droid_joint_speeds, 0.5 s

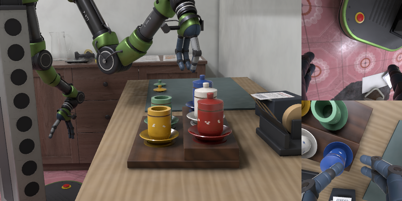R joints 74 24 113 -23 -101 -156, 181 -723 962, -1 -1 -100, 33 94 -1, 30, tips 0 -24 146, 12 23 147, -12 23 147. L joints 20 0 52 -4 -109 -6, 218 278 485, -28 -10 -95, -93 -23 30, 126, tips 0 75 145, 12 -74 147, -12 -74 147. Torso joints 549. Base. Camera -596 -1468 1114, 62 75 -23, 76 -65 -3

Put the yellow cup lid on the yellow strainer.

[-0.41, -0.42, 0.45, 0.02, -0.03, -0.05, 0.76, 0.000, 0.000, 0.000, 0.000, 0.000, 0.000, 0.000, 0.000, 0.000, 0.00, 0.00, 0.00, 0.00, 0.00, 0.00, 0.00, 0.000, 0.000, 0.000, 0.000, 0.000, 0.000, 0.000, 0.000, 0.000, 0.000, 0.000, 0.000, 0.000]
